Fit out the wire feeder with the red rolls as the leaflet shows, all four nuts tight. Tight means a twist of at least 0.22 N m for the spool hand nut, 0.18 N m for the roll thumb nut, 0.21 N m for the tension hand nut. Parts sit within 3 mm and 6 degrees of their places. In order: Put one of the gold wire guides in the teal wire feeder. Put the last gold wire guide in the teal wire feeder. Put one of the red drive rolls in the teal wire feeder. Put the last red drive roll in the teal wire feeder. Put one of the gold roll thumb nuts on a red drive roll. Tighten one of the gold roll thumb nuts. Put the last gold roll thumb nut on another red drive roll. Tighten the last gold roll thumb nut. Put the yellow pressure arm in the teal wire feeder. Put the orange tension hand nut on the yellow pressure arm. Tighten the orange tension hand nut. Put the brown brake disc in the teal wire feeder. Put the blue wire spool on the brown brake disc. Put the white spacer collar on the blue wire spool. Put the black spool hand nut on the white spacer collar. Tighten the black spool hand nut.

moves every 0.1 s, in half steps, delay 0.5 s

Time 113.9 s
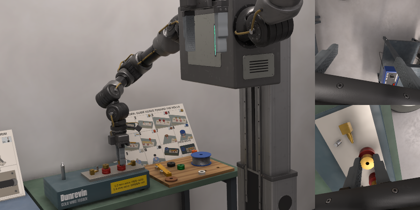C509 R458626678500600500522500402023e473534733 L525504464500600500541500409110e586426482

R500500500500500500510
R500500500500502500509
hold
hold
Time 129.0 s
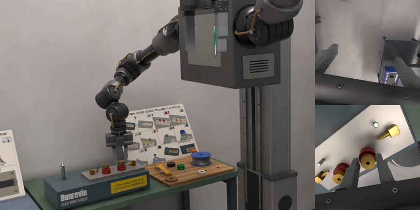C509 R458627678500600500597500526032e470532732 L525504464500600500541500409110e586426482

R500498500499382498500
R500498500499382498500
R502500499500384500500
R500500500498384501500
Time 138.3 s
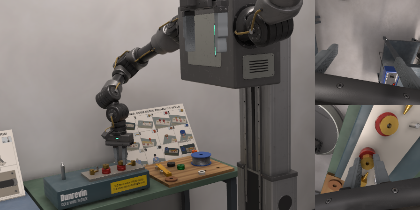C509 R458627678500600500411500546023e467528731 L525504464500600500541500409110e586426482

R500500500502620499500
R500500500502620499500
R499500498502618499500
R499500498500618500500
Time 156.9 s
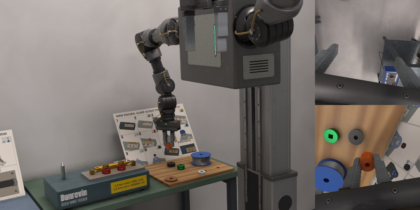C509 R507630748500600501410499543025e491499755 L525504464500600500541500409110e586426482

R431482413500468500500
R431484413500468500500
R434484413500470500500
R439488415499470498500
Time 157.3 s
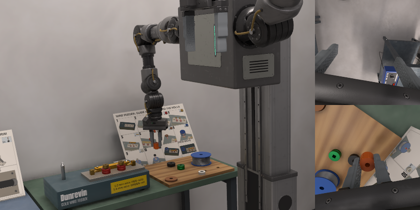C509 R494625734500600500403500525025e489496755 L525504464500600500541500409110e586426482

R440492417500470500500
R448498426502474499500
R459502438502478499500
R475508459500486500500e473534472
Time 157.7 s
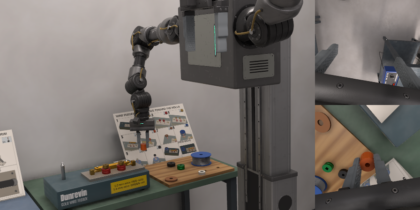C509 R479621716499600500400499501025e486500753 L525504464500600500541500409110e586426482

R485512474500492500500
R493510488500496500500
hold
hold
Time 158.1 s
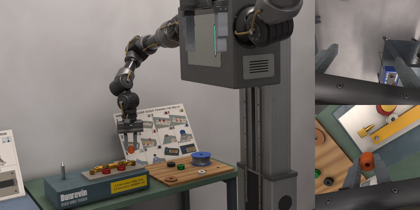C509 R467619699500600500402500480025e480513748 L525504464500600500541500409110e586426482

hold
hold
R500502500
R499508503
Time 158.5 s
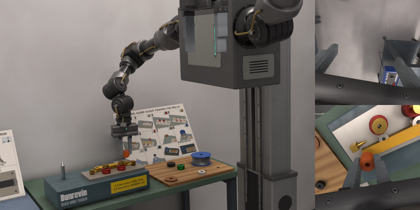C509 R462621693500600500404500473025e476518743 L525504464500600500541500409110e586426482

R499510503
R499512503
R501512502
R500512500
R500512500
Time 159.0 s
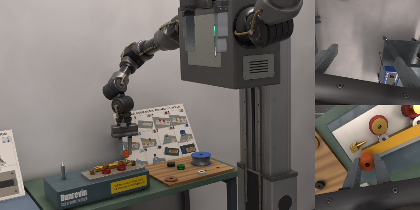C509 R462622693500600500404500473025e476518743 L525504464500600500541500409110e586426482

R500510500
R500500500
hold
hold
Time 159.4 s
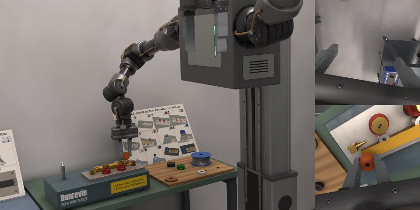C509 R462624693500600500404500473025e476520743 L525504464500600500541500409110e586426482

hold
hold
hold
R501500502500546500500
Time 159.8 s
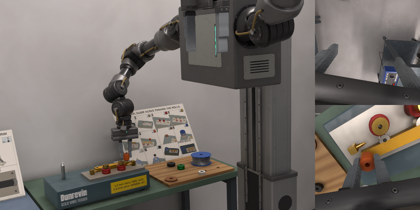C509 R462625693500600500404500473025e476520743 L526504464500600500541500409110e586426482

R501500502500592500500
R501500502500612500500
R500500500500612500500
R500500500500614500500
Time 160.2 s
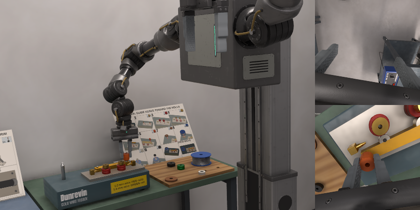C509 R462625693500600500404500473025e476520743 L525504464500600500541500409110e586426482

R500500500500614500500
R500500500500614500500
R498500501500616500500
R498500501500616500500
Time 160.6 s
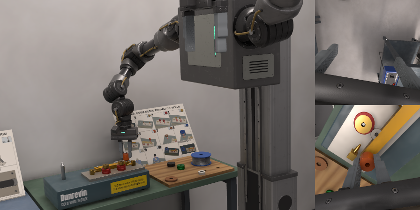C509 R462625693500600500403500524025e476520743 L525504464500600500541500409110e586426482

R499500503500614500500
R499500503500614500500
R499500503500614500500
R499500503500614500500
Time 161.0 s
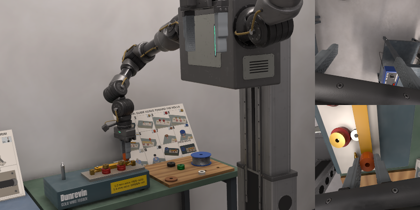C509 R462625693500600500452500588025e477521743 L525504464500600500541500409110e586426482

R499500503500614500500
R499500503500616500500e497498499
R499500503500614500500
R499500503500614500500
